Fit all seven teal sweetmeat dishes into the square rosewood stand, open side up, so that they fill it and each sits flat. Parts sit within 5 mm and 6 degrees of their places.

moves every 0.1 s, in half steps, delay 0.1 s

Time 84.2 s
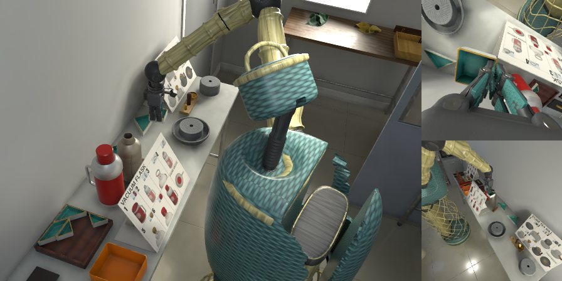C543 R461757552500600501487501401003e556628564

R428484407499488501500e423488463
R429498406499488501500e418494463
R430500404500486500500e415498460
R433500401500486500500e419500456
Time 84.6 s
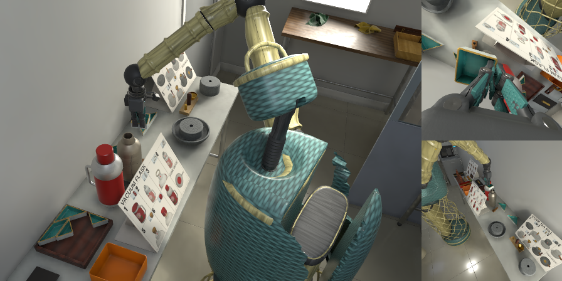C543 R446753532501600501497501400003e538626555

R436500401500488503500e423500454
R435498403500488503500e424502453
R434500400499488501500e421506450
R433500401499488501500e424510447
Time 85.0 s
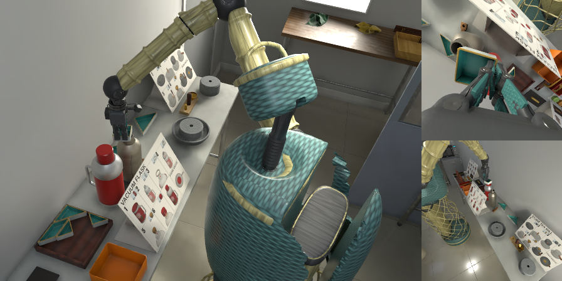C543 R432753510500600501507501400003e521626545

R434500400500486500500e427512444
R437502400500486500500e428514442
R439508401500488503500e428518442
R439524401500488503500e424526438
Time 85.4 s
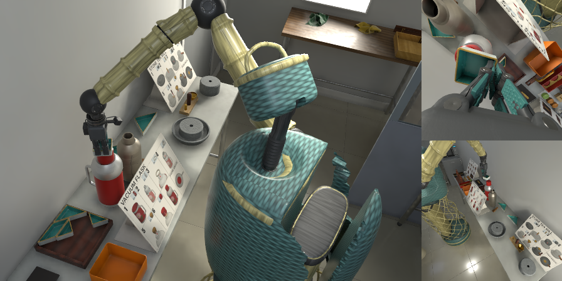C543 R418753489501600501516501401003e505629532

R439546401499486501500e416540435
R439572404499486501500e412554436
R444592413500488503500e414566437
R460602434501488501500e424568447
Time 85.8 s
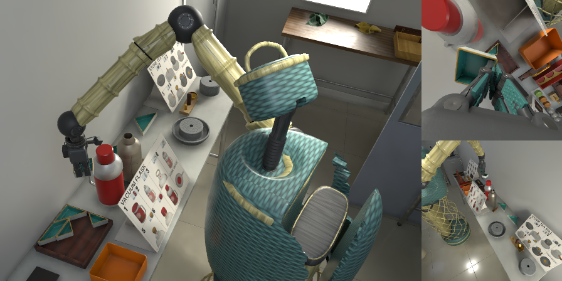C543 R404765468501600501526501403003e486641518

R475602456500486503500e439566463
R489600476500486503500e454562479
R498602493500488503500
R500602500499488501500
